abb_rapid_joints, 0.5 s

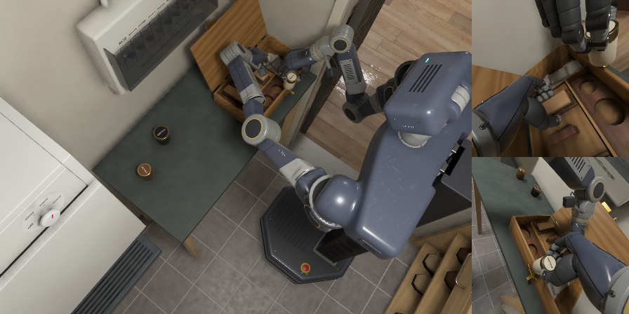R joints 33 25 -21 121 39 -108 -23, 425 -193 1004, 4 3 -100, 81 59 5, 32, tips 16 21 124, 20 68 126, 4 69 125, -12 63 121, -28 65 109. L joints -23 76 -54 13 89 -68 -67, 565 -185 922, -5 -3 -100, 4 100 -3, 46, tips 15 -16 125, 22 -77 126, 4 -77 125, -12 -78 122, -27 -80 110. Torso joints 611. Base. Camera 156 540 2120, 20 -31 -93, -79 -61 3
T_ROB_R: MoveAbsJ [33.4,25.3,-21.3,120.7,39.4,-108.4,-22.7], vmax, fine, tool0;
T_ROB_R: g_MoveTo 32.5;
T_ROB_R: Set_thumb [16.4,21.4,124.5];
T_ROB_R: Set_index [20.4,68.4,125.6];
T_ROB_R: Set_middle [4.4,69.2,125.1];
T_ROB_R: Set_ring [-12.3,62.6,121.4];
T_ROB_R: Set_little [-27.8,64.8,109.4];
T_ROB_L: MoveAbsJ [-22.9,75.7,-53.6,13.0,88.6,-67.8,-67.3], vmax, fine, tool0;
T_ROB_L: g_MoveTo 46.1;
T_ROB_L: Set_thumb [15.2,-16.2,124.8];
T_ROB_L: Set_index [21.5,-77.3,125.6];
T_ROB_L: Set_middle [4.3,-77.2,125.2];
T_ROB_L: Set_ring [-12.3,-78.1,121.6];
T_ROB_L: Set_little [-27.1,-79.9,109.5];
Set_torso [610.9];
Set_base [0.0,0.0,0.0];

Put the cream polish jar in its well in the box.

T_ROB_R: MoveAbsJ [33.4,25.0,-21.4,120.7,39.2,-108.2,-22.9], vmax, fine, tool0;
T_ROB_R: g_MoveTo 17.9;
T_ROB_R: Set_thumb [16.4,39.4,120.4];
T_ROB_R: Set_index [20.4,58.0,123.5];
T_ROB_R: Set_middle [4.5,64.0,123.4];
T_ROB_R: Set_ring [-12.3,63.2,121.4];
T_ROB_R: Set_little [-27.8,65.4,109.3];
T_ROB_L: MoveAbsJ [-19.6,75.9,-55.5,20.6,88.0,-69.0,-61.4], vmax, fine, tool0;
T_ROB_L: g_MoveTo 62.0;
T_ROB_L: Set_thumb [15.2,-8.2,124.8];
T_ROB_L: Set_index [20.5,-85.3,125.6];
T_ROB_L: Set_middle [4.3,-85.2,125.2];
T_ROB_L: Set_ring [-12.3,-86.0,121.6];
T_ROB_L: Set_little [-27.1,-87.9,109.5];
Set_torso [612.1];
Set_base [0.1,0.0,0.0];
